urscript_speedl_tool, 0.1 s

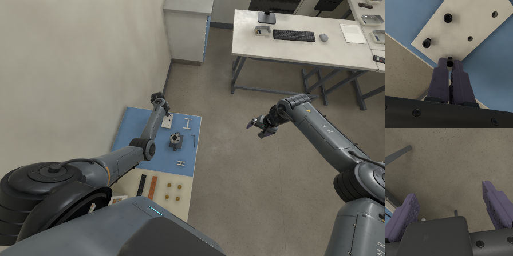R 373 701 231, 0 100 0, 88 0 -47, 94. L -211 896 433, 0 100 0, -92 0 -39, 9. Base. Camera 933, 0 94 33, 100 0 0

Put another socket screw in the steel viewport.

speedl(in_tool([0.000, 0.000, 0.000, 0.00, 0.00, 0.00]), a=5) # right
rq_move(0) # right
speedl(in_tool([0.008, 0.004, -0.087, 0.00, 0.00, -0.09]), a=5) # left
rq_move(255) # left
set_base([0.000, 0.000, 0.00])
